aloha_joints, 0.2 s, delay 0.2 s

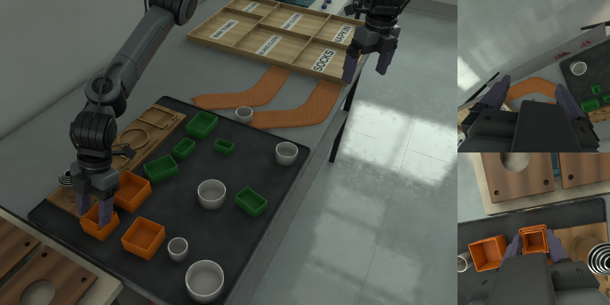R joints 20 34 35 37 -17 -52 24, 429 -751 63, 21 -27 -94, -79 -62 0, 51. L joints 13 -6 -43 101 11 -115 33, 390 -38 231, 0 0 -100, 0 -100 0, 94. Torso joints 595. Base. Camera 992 -665 744, -65 28 -71, 39 92 0
[0.228, -0.104, -0.748, 1.764, 0.189, -2.009, 0.579, 1.00, 0.348, 0.593, 0.608, 0.645, -0.301, -0.907, 0.426, 0.55, 0.595, 0.000, 0.000, 0.000]

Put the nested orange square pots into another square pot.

[0.228, -0.104, -0.748, 1.764, 0.189, -2.009, 0.579, 1.00, 0.348, 0.592, 0.608, 0.646, -0.301, -0.908, 0.426, 0.73, 0.595, 0.000, 0.000, 0.000]
